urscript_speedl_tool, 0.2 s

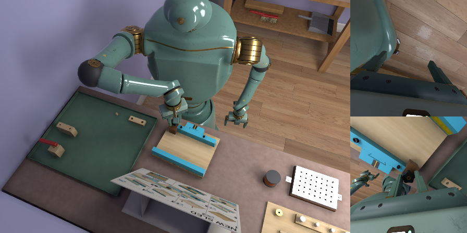R -33 971 583, 1 100 -4, -93 0 -36, 32. L 345 1455 839, 0 100 0, 99 0 -17, 110. Base. Camera 1871, -3 85 53, 100 3 0

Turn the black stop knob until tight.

speedl(in_tool([0.000, -0.001, 0.000, -0.08, -0.01, 2.19]), a=5) # right
rq_move(204) # right
speedl(in_tool([0.000, 0.000, 0.000, 0.00, 0.00, 0.00]), a=5) # left
rq_move(0) # left
set_base([0.000, 0.000, 0.00])
